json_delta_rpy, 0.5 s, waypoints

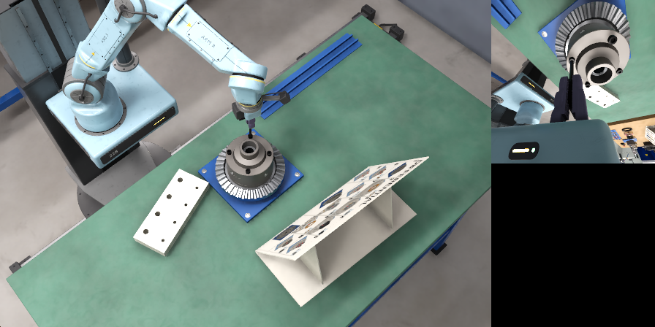R 525 238 196, 0 0 -100, 95 -31 0, 5. Base. Camera 1176 -290 1453, -39 30 -87, 66 75 -4

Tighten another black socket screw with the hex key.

{"arm": {"position": {"x": -2.7, "y": 2.0, "z": -0.6}, "rotation": {"roll": 0.0, "pitch": -0.1, "yaw": 56.5}, "grip": 0.00}}
